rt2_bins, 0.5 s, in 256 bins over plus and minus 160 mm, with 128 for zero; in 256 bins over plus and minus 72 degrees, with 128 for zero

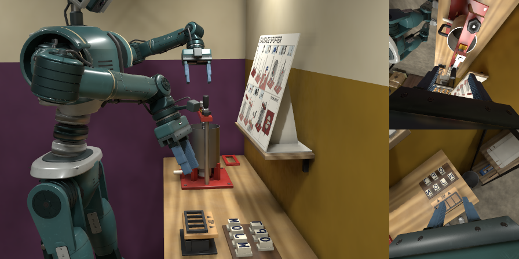R 392 -266 1025, 41 -10 -91, -23 -97 0, 40. L 364 334 1186, 12 -48 -87, 97 24 0, 69. Base. Camera 504 -1284 1326, -10 98 -20, 100 9 -1

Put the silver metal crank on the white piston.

0 128 128 128 128 128 128 161 92 116 151 130 128 145 94 128 128 128
